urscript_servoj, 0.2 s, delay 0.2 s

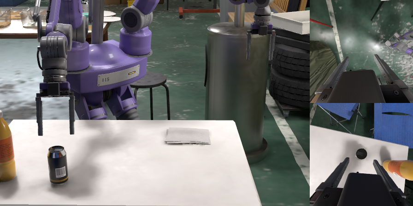R joints 39 36 118 5 59 -1, 492 -605 846, 33 -26 -91, -62 -79 0, 76. L joints 19 28 110 3 83 -64, 498 359 881, 0 0 -100, -70 -72 0, 80. Torso joints 285. Camera 1582 -1236 1387, -69 64 -35, 68 73 -1
servoj([0.6806, 0.6331, 2.0662, 0.0941, 1.0278, -0.0246]) # right
rq_move(12) # right
servoj([0.3328, 0.4889, 1.9187, 0.0448, 1.4432, -1.1095]) # left
rq_move(1) # left
set_torso([0.285])

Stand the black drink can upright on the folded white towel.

servoj([0.6762, 0.7277, 2.1044, 0.0914, 1.0275, -0.0209]) # right
